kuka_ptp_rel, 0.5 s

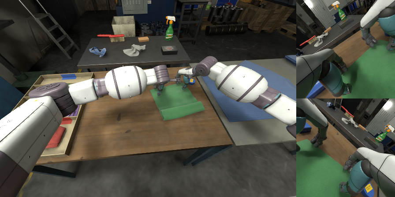R joints 71 55 -52 97 56 -56 17, 785 -310 835, 0 0 -100, 94 33 0, 42, tips 21 27 153, 30 90 155, 6 90 154. L joints 93 16 -86 94 32 -81 80, 748 -133 834, 0 0 -100, -100 1 0, 43, tips 21 -26 153, 30 -89 155, 6 -89 155. Torso joints 454. Base. Head -6 50. Camera 206 -7 1406, 63 -6 -77, -10 -100 0

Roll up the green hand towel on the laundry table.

R: PTP_REL {A1 0.17, A2 -0.01, A3 -1.26, A4 -0.53, A5 -0.23, A6 1.17, A7 0.31}
R: GRIP(42.5)
L: PTP_REL {A1 -0.64, A2 -0.26, A3 -0.22, A4 -0.89, A5 -0.63, A6 0.76, A7 -0.04}
L: GRIP(43.1)
